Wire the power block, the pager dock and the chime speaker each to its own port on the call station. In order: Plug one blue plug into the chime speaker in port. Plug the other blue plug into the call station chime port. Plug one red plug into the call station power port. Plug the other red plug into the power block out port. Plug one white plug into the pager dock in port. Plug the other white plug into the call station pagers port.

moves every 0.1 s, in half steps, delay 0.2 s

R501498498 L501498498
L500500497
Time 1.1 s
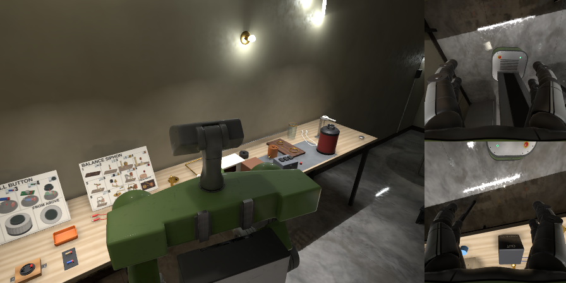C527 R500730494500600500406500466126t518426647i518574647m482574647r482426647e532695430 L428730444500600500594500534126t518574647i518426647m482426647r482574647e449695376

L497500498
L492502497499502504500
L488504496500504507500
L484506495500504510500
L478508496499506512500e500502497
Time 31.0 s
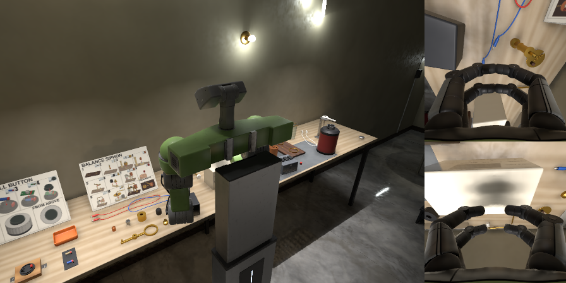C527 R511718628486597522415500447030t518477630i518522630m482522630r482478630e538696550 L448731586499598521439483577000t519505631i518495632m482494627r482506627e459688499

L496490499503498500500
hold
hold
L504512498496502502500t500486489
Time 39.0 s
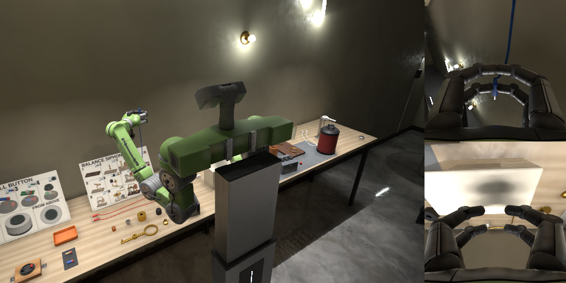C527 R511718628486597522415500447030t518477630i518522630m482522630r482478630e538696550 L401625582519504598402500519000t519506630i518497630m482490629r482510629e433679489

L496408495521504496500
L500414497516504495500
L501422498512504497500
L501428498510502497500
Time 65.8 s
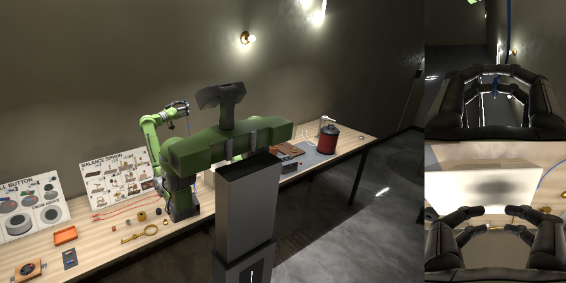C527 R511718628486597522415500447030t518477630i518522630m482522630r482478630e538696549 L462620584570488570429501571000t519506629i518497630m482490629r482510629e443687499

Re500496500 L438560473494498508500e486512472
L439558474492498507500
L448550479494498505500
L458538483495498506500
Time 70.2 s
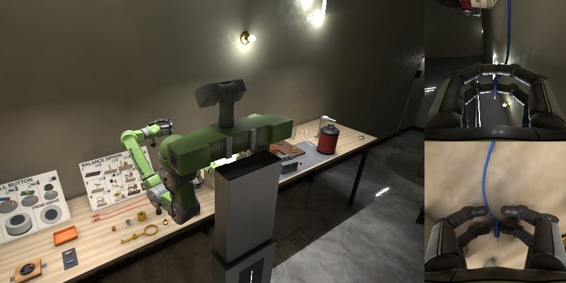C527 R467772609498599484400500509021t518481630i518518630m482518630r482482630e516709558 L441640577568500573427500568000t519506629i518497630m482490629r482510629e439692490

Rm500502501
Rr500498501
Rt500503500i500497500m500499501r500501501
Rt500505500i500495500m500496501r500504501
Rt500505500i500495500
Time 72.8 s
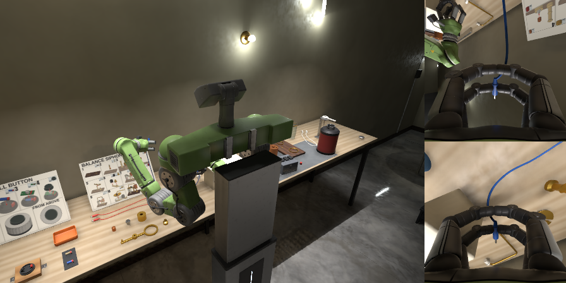C527 R475740611496600503400496496000t518494629i518503629m482510629r482490629e521706553 L408670570518546587402501520000t519506629i518497630m482490629r482510629e441694482

R560384510531474506500 L451576425457452500500e521512486
R562390511522474501500 L454578418460454497500
R566402515515474496500 L453580417460454493500
R580436518512472497500 L454582418461454488500
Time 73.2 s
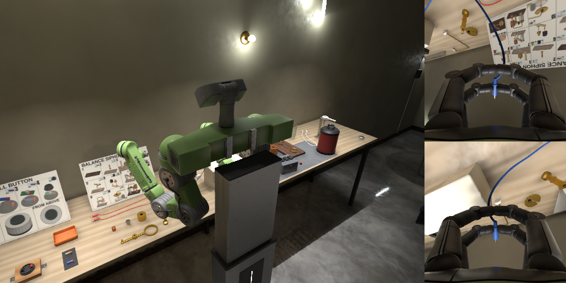C527 R487715613488596526403494476000t518494629i518503629m482510629r482490629e528702546 L395687556490569571401501485000t519506629i518497630m482490629r482510629e446697479

R593474520511472498500 L458576423462456487500
R603508523513474500500 L467562437468464489500
R606526525513478502500 L476544452477472490500
R584526518510482503500 L488524473488484493500
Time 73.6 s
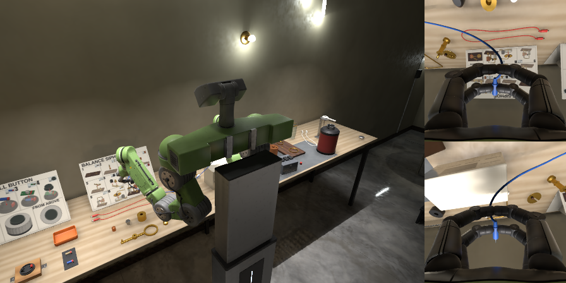C527 R504704618483593532410498456000t518494629i518503629m482510629r482490629e536696544 L385704539478587545411501455000t519506629i518497630m482490629r482510629e449697476

R556516509506488502500 L496508489494494498500
R526508502 L498502496
R508502499 L500500497
R500498497501500498500
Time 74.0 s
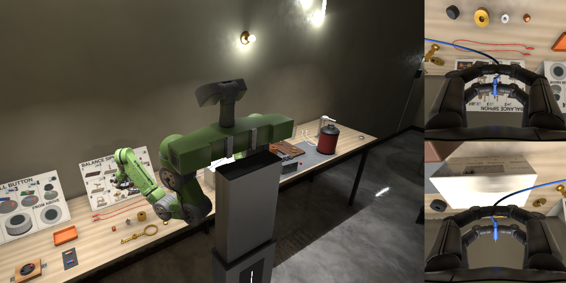C527 R520709621476591535416499446000t518494629i518503629m482510629r482490629e543702542 L383709534477591535416500446000t519506629i518497630m482490629r482510629e449697476

hold
hold
hold
hold
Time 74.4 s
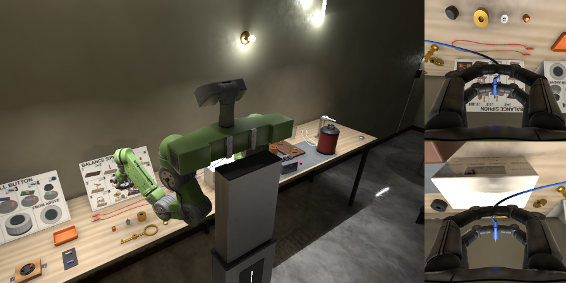C527 R520709621477591535416500446000t518494629i518503629m482510629r482490629e544703542 L382709534477591535416500446000t519506629i518497630m482490629r482510629e449697476

R503498500
hold
hold
hold
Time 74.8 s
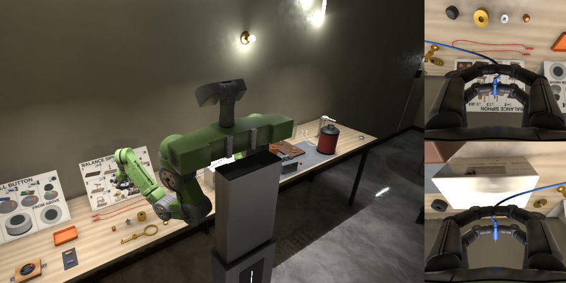C527 R520709621477591535416500446000t518494629i518503629m482510629r482490629e544703542 L383709534477591535416500446000t519506629i518497630m482490629r482510629e449697476

hold
hold
hold
hold
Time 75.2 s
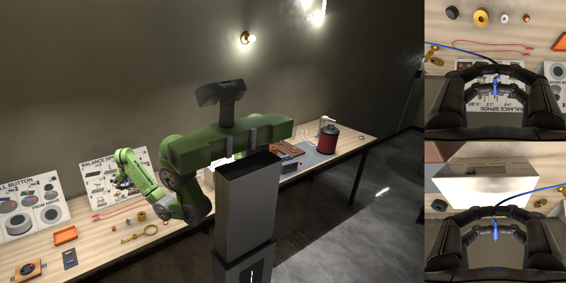C527 R520709621477591535416500446000t518494629i518503629m482510629r482490629e544703542 L382709534477591535416500446000t519506629i518497630m482490629r482510629e449697476

B498498500
B493491500
B485481499
B478471499
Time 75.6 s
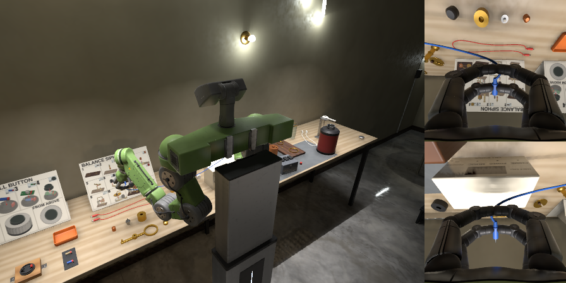C527 R521709621478591535416500446000t518494629i518503629m482510629r482490629e546703541 L383710534478591535416500446000t519506629i518497630m482490629r482510629e450697476

B471463499
B466456499
B462452498
B460449498
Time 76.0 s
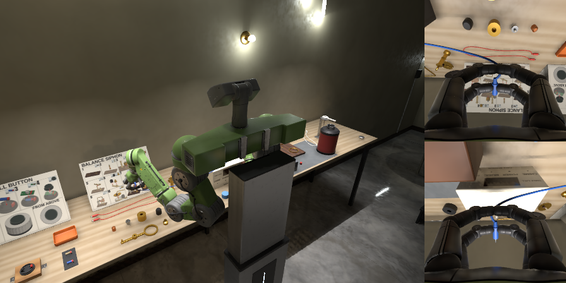C527 R541709619477591535416500446000t518494629i518503629m482510629r482490629e565703539 L403709532477591536416500446000t519506629i518497630m482490629r482510629e469697474

B459448498
B460450499
B463454499
B468459499
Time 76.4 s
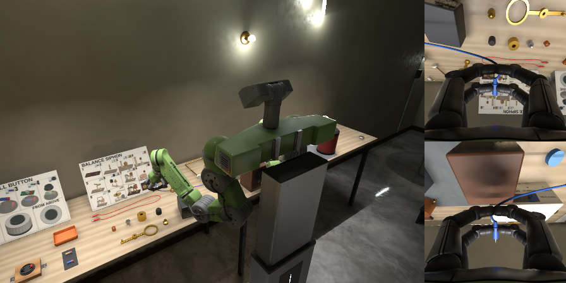C527 R566709617477591536415500447000t518494629i518503629m482510629r482490629e585703537 L428709530478591536415500447000t519506629i518497630m482490629r482510629e490697472

B473465499
B480474499
B487484499
B495493499
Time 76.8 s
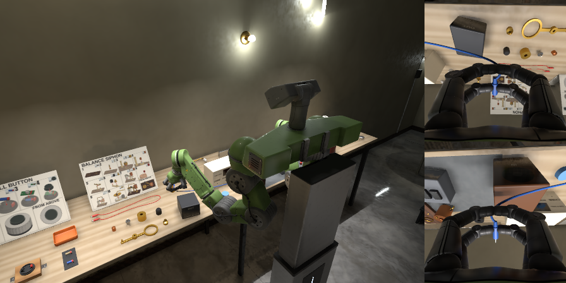C527 R588709614477591536415499447000t518494629i518503629m482510629r482490629e608703535 L450709528477591536415500447000t519506629i518497630m482490629r482510629e512697470

B500492500
B501483500
B500469500
R516504505 B500458500
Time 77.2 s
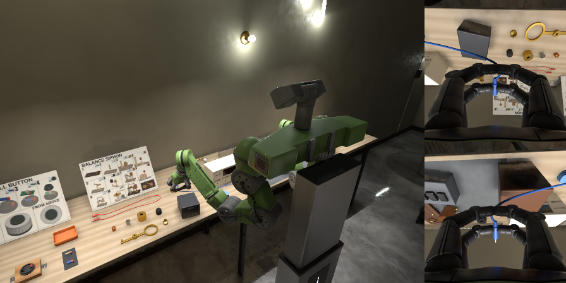C527 R591709614478591536415500447000t518494629i518503629m482510629r482490629e614703535 L453710529478591536415500447000t519506629i518497630m482490629r482510629e518697470

B500449500
B500444500
B500441500
B500442500
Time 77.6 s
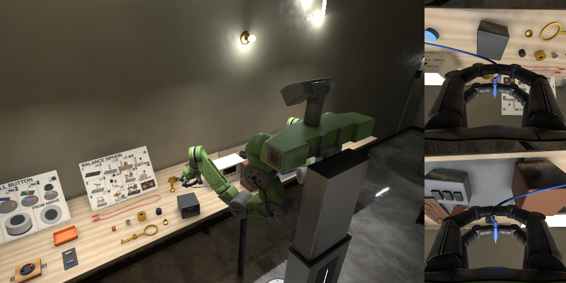C527 R609709625478591536415500447000t518494629i518503629m482510629r482490629e629703544 L470709539477591536415500447000t519506629i518497630m482490629r482510629e533697479

B500446500
B500453500
B500462500
B500473500
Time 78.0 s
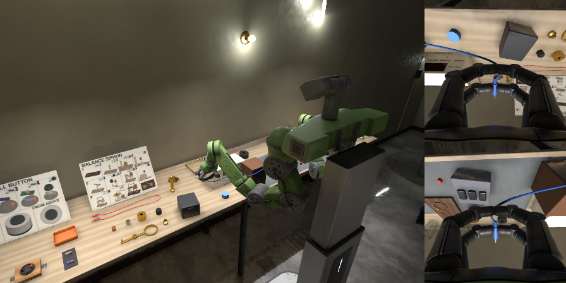C527 R629709638477591535415500447000t518494629i518503629m482510629r482490629e649703556 L490709552478591535415500447000t519506629i518497630m482490629r482510629e553697492

B500485500
hold
hold
hold
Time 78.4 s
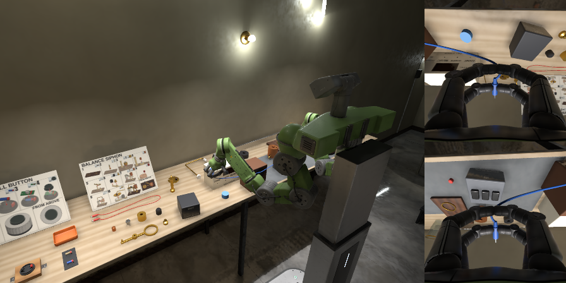C527 R638709643477591535415499447000t518494629i518503629m482510629r482490629e660703563 L499709557477591535415499447000t519506629i518497630m482490629r482510629e564697498

hold
hold
hold
hold
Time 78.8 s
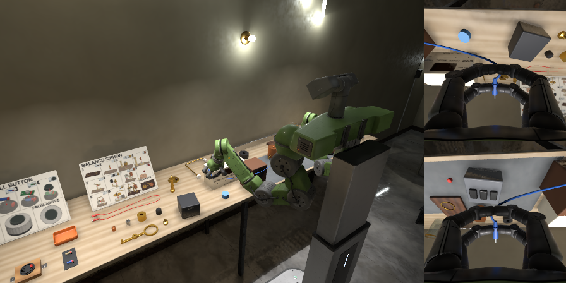C527 R636709642478591536415500447000t518494629i518503629m482510629r482490629e660703563 L498710557478591536415500447000t519506629i518497630m482490629r482510629e564697498

hold
hold
hold
hold
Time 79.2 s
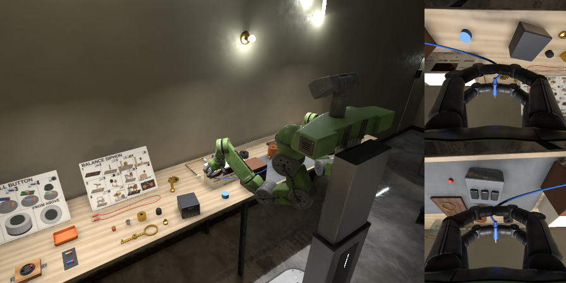C527 R637709643478591536415500447000t518494629i518503629m482510629r482490629e660703563 L498709557478591536415500447000t519506629i518497630m482490629r482510629e564697498

hold
hold
hold
hold
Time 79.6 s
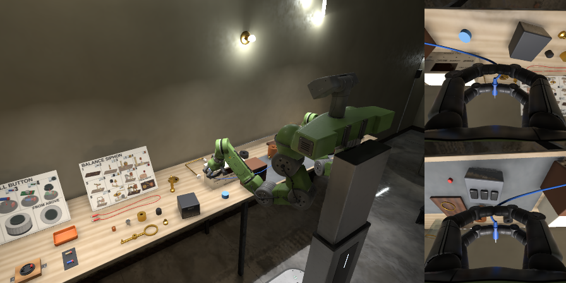C527 R637709643478591536415500447000t518494629i518503629m482510629r482490629e660703563 L498709557478591536415500447000t519506629i518497630m482490629r482510629e564697498

hold
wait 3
R485502494500490500500 L515506506498500499500
R464506488500478500500 L531518519495500496500
R433510479500462500500 L553536535491500496500
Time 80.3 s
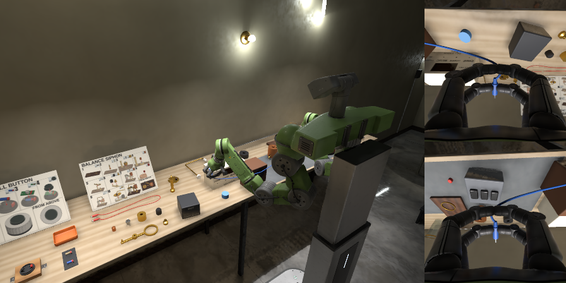C527 R637709643478591536415500447000t518494629i518503629m482510629r482490629e660703563 L498709557478591536415500447000t519506629i518497630m482490629r482510629e564697498

R405512473502448501500 L573552550488500493500
R389514468502438501500 L585560560484502491500
R384512468500434503500 L590564563486502489500
R382512463500434503500 L593562563486500489500
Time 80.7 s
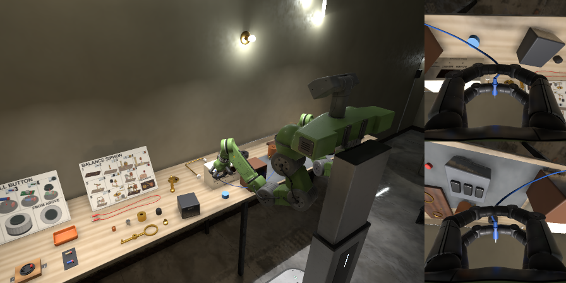C527 R623711639470591529431500427000t518494629i518503629m482510629r482490629e657703563 L509717564481593530415499447000t519506629i518497630m482490629r482510629e567698499

R379512458500434503500 L593558556486500489500
R377514457500432503500 L588548526487502490500
R375512456500432503500 L584538496489502492500
R376510459500434503500 L587528478489502492500
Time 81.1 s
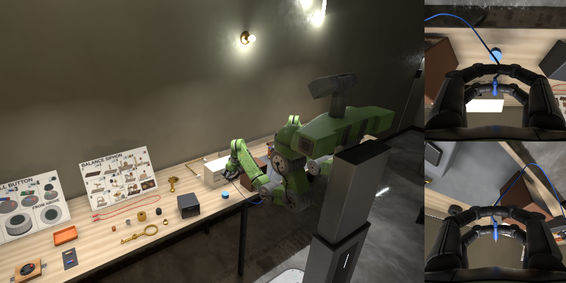C527 R598715631459591512473500404000t518494629i518503629m482510629r482490629e650702567 L528730577488597518415499447000t519506629i518497630m482490629r482510629e570699503

R378506463500436503500 L595522477489502492500
R396506469500444503500 L606526495490502493500
R420506477500456503500 L614536518490502493500e513502510
R453504489500474503500t500512492i500481486m500481488r500518488 L617540531492502491500e511504526
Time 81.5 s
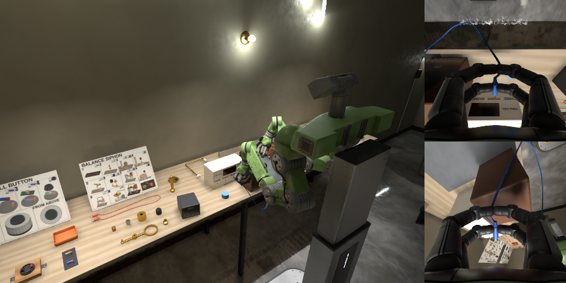C527 R571717623459591490521499402000t518494629i518503629m482510629r482490629e638697574 L547737575493599510414499448000t519506629i518497630m482490629r482510629e575698499

R480502497500488503500 L616538532492502491500e512502534
L605540530492502494500e512502537
Re500500500 L592546524492502494500e513510535
L565554517
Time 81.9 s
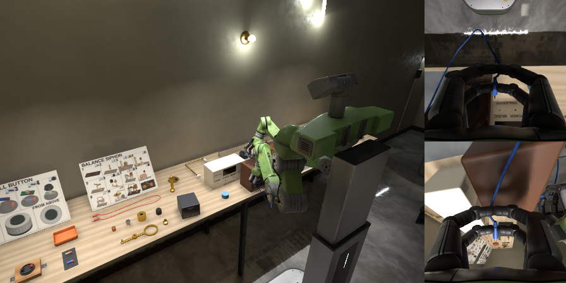C527 R559719620461590481543499410000t518494629i518503629m482510629r482490629e630693578 L574746581497600502414499450000t519506629i518497630m482490629r482510629e579699504

L534556508499500494500
L513548502
L503532500
L501516498
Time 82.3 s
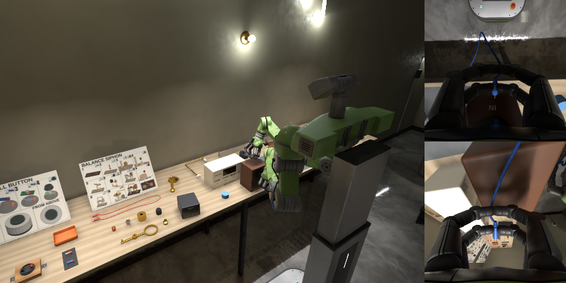C527 R560719620461590481543500409000t518494629i518503629m482510629r482490629e630693577 L586758584500600499413499450000t519506629i518497630m482490629r482510629e581703508

hold
hold
L498498499
L498498499
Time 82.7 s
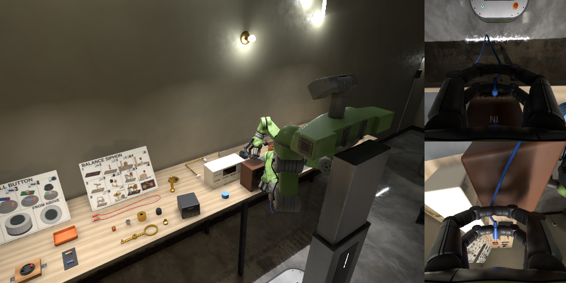C527 R559719620461590481542500409000t518494629i518503629m482510629r482490629e630693577 L586761584500600499413500450000t519506629i518497630m482490629r482510629e581704508

hold
hold
hold
hold
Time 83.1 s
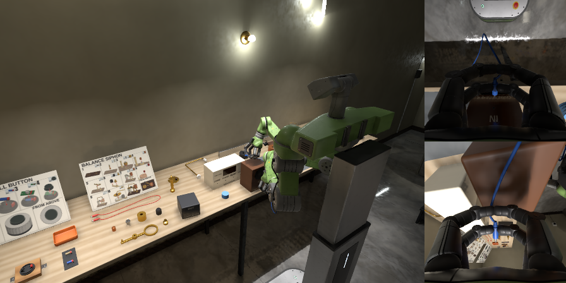C527 R559719620461590481542500409000t518494629i518503629m482510629r482490629e630693577 L586761584500600499413500450000t519506629i518497630m482490629r482510629e581704507

hold
R500510500 L498500503
R502522501 L496500509502500501500
R503528502 L492502517
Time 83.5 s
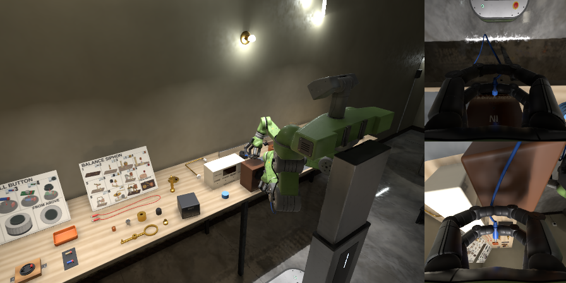C527 R559720620461590481542500409000t518494629i518503629m482510629r482490629e630693577 L586761584500600499413500450000t519506629i518497630m482490629r482510629e581704508

R503530502502498501500 L490502520503500502500
R502528501 L490502520
R501526498 L494502515503500502500
R501528498i500481487 L496500509
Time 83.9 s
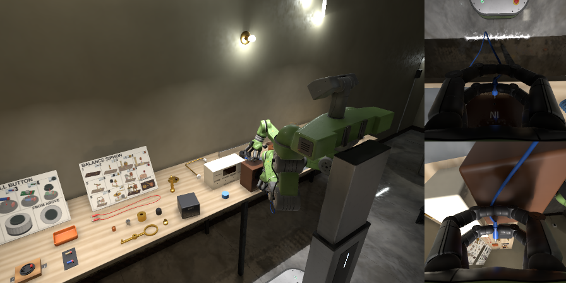C527 R560725621460590481543501410000t518494629i518504629m482510629r482490629e631696577 L584762588499600501413500450000t519506629i518497630m482490629r482510629e581704510

R501532498t500512493
R503532500 L498500503
R503532500
hold
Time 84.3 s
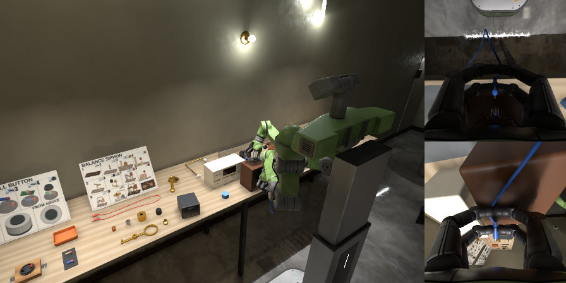C527 R559726621460590483543502410000t518494627i518504628m482510629r482490629e631696577 L584762589498600502413499450000t519506629i518497630m482490629r482510629e580704512

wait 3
L499500504
L500502507
L499502504
hold
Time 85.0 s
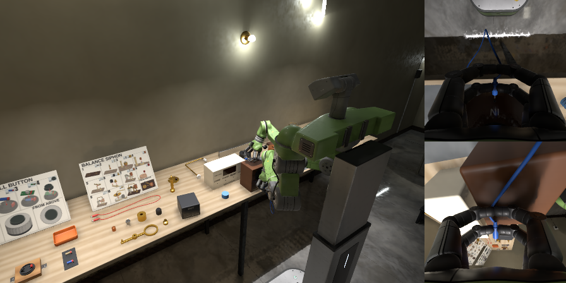C527 R559726621460590484543503410000t518494627i518504628m482510629r482490629e631696577 L583762590498600502413500450000t519506629i518497630m482490629r482510629e580704512

hold
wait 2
L497500508
R503532500 L493502512
L493502512
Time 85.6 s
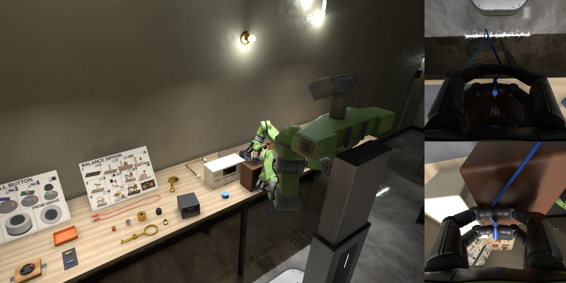C527 R559726621460590484543503410000t518494627i518504628m482510629r482490629e631696577 L583762590498600502413500450000t519506629i518497630m482490629r482510629e580704513

R503534500 L494502511
L496502509
L496504509
L496502509
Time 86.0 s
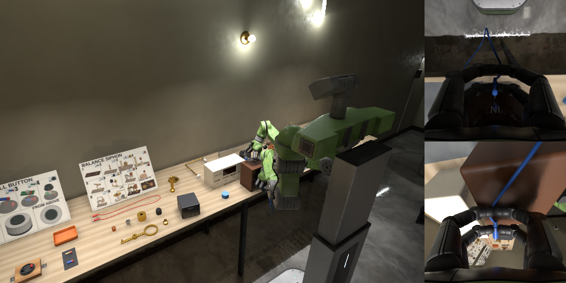C527 R559726621460590484543503410000t518494627i518504627m482510629r482490629e631696577 L582762592498600502413500450000t519506629i518497630m482490629r482510629e580704515

L497502508
L498500506
hold
hold
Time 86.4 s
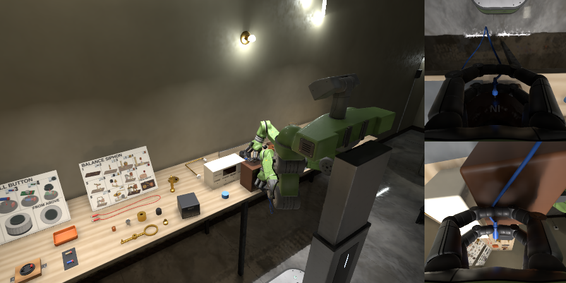C527 R559726621461590484543503410000t518494627i518504627m482510629r482490629e631696577 L581763593498600502413500450000t519506629i518497630m482490629r482510629e580704516

L497500510
L495502514
L492500517
L492500517
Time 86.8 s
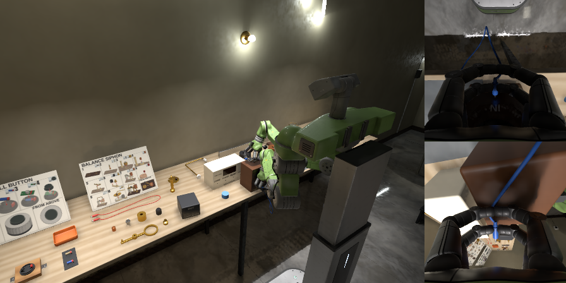C527 R559726621461590484543503410000t518494627i518504627m482510629r482490629e631696577 L581763594498600502413500450000t519506629i518497630m482490629r482510629e580704517

L491498518
Ri500481489 L490498520
L491500518
hold
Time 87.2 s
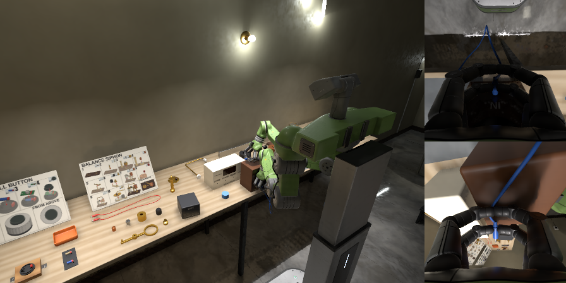C527 R559726621460590484543503410000t518494627i518504627m482510629r482490629e631696577 L580763595498600502413499450000t519506629i518497630m482490629r482510629e580703518

L497502508
L499500504
L502500501
L501502498
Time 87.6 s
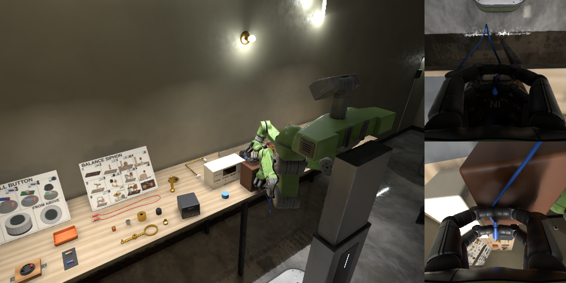C527 R559726621460590484543503410000t518494627i518504627m482510629r482490629e631696577 L580763596498600502413500450000t519506629i518497630m482490629r482510629e580703519

L501502498
Rt500511495
R504534498494500501500
hold
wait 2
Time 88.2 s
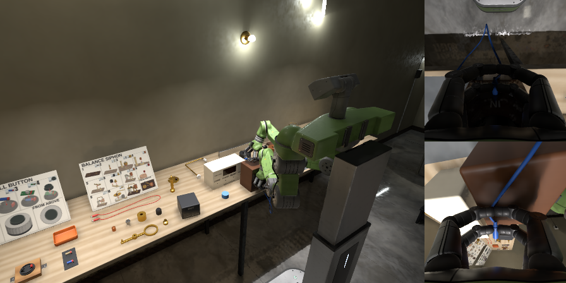C527 R559726621460590483543502410000t518494627i518504627m482510629r482490629e631696577 L580763596499600502413500450000t519506629i518497630m482490629r482510629e580703518

Lt500494495i500511491m500512492r500488492
Lt500505499i500495498m500499498r500501498
Lt500513501i500484501m500490501r500510501
Lt500513502i500483502m500488502r500512502
hold
Lm500496501r500504501
hold
